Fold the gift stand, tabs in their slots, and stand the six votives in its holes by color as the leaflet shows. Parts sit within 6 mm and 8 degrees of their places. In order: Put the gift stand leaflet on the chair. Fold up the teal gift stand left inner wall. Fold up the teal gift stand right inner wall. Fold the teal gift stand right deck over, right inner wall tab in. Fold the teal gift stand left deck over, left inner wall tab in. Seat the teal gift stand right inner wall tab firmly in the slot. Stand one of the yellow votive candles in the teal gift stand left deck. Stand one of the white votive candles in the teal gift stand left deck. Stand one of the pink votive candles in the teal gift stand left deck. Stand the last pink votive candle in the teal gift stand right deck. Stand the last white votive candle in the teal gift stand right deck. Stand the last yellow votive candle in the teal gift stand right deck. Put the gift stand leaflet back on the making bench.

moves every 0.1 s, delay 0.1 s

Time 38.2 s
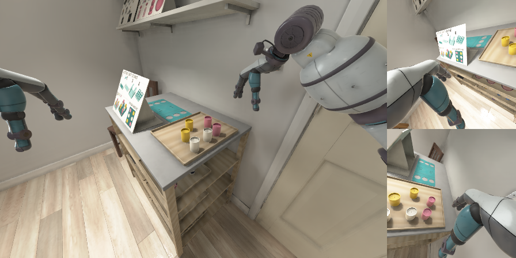C533 R559545377500600500480500598119t521487652i530630654m506630655e644556301 L408542321500600500520500402119t521514652i530370654m506370654e349565242 E488533

hold
R500498500 L500498500
R500492500e502490498 L500492500e501493500
R500485499e503481496 L500485499e501487499
R501478499e502476496 L500479498e502481499
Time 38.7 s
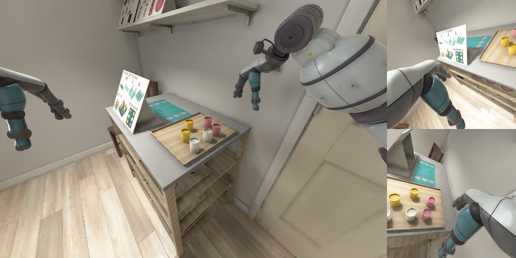C533 R559544378500600500480500598119t521487652i530630654m506630655e644556301 L408541321500600500520500402119t521513652i530370654m506370654e349566242 E488533

R500475499e501474497 L500475499e502479500
R500471500501500500500e500472498 L500471500501500500500e503475502
R500474500e500474498 L500475500e502477501
R500480500e500479498 L500480500e501481499
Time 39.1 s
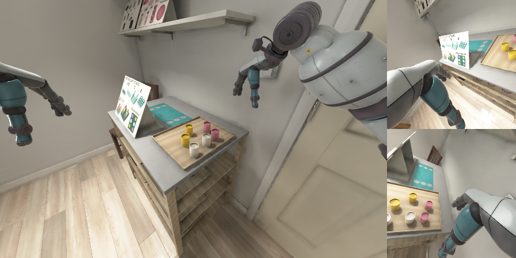C533 R559542380500600501480499598119t521487652i530630654m506630655e644552303 L407539323500600501521501402119t521513652i530370654m506370654e350565245 E488533

R500482500e500480498 L500482500e502482500
R500482500e500480498 L500482501e502482500
R500480500e500480498 L500481500e502481500
R500480500e500479498 L500480500e501480499
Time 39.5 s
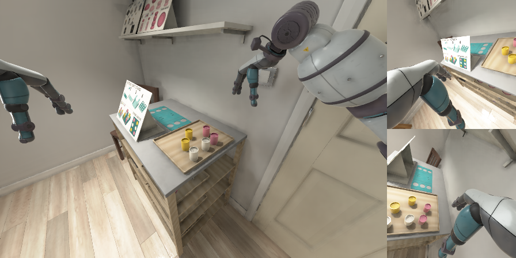C533 R558542382500600501480499598119t521487652i530630654m506630655e644552304 L407539325500600501520501402119t521513652i530370654m506370654e350565247 E488533

R500480500e500479498 L500480500e501480499
R500481500e500480498 L500482500e501482499
R500483500e500481498 L500483500e502483499
R500483500e500480497 L500482500e502482499
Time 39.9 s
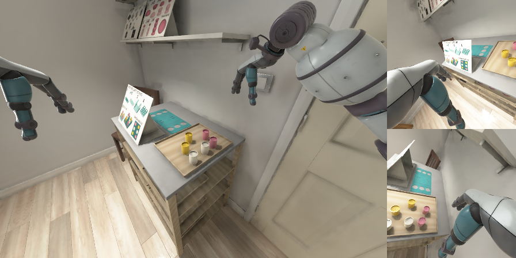C533 R558542384500600501480499598119t521487652i530630654m506630655e643552305 L407539327500600501520501402119t521513652i530370654m506370654e350566249 E488533

R500482500e501479497 L500482500e502481498
R500486500e501480496 L500485500e501483497
R500492501499500500500e502484495 L500491501499500500500e501487495
R500499501 L500498501e501495497
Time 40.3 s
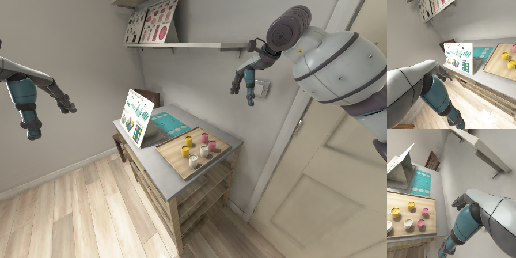C533 R557545387500600500480500598119t521487652i530630654m506630655e643552306 L406542330500600500520500402119t521513652i530370654m506370654e350567250 E488533

L500501501
hold
hold
hold
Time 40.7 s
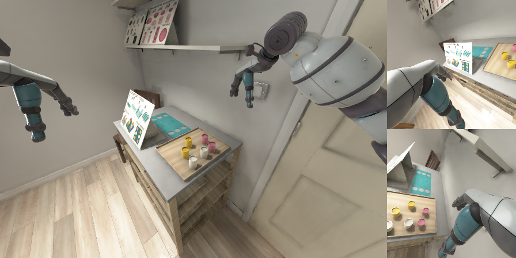C533 R557546387500600500480500598119t521487652i530630654m506630655e643552306 L406543330500600500520500402119t521513652i530370654m506370654e350568250 E488533

E503502
E521512
E552529
E584547
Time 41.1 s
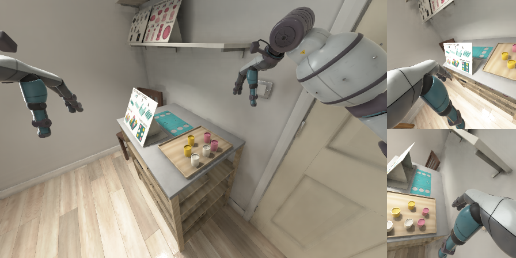C534 R564545385500600500484500599119t521487652i530630654m506630655e647551300 L411542335500600500516500401119t521513652i530370654m506370654e351567257 E491535

E605558
E605559
E584547
E551529
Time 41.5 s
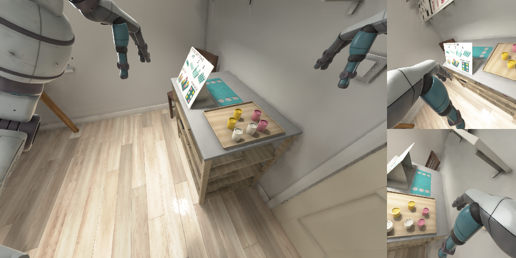C549 R628540345500600500530500595119t521487652i530630654m506630655e665546233 L469537369500600500470500404119t521513652i530370654m506370654e381561325 E517549

hold
hold
hold
hold
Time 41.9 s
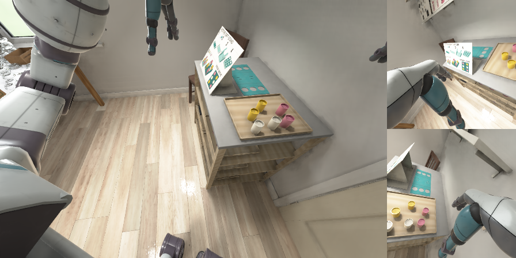C552 R638539335500600500538500593119t521487652i530630654m506630655e664545220 L480536372500600500463500407119t521513652i530370654m506370654e389561336 E522552

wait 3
B501502499
B502506497
B502509495
B503512493
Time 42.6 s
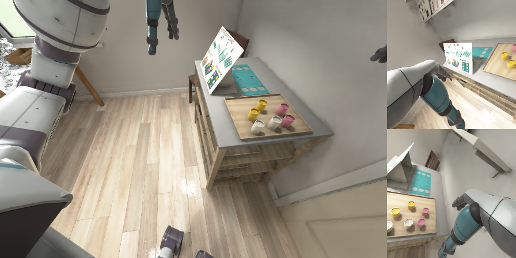C552 R638539335500600500538500593119t521487652i530630654m506630655e664545220 L480535372500600500463500407119t521513652i530370654m506370654e389561336 E522552

B504516491
B505519489
B506522487
B507525486
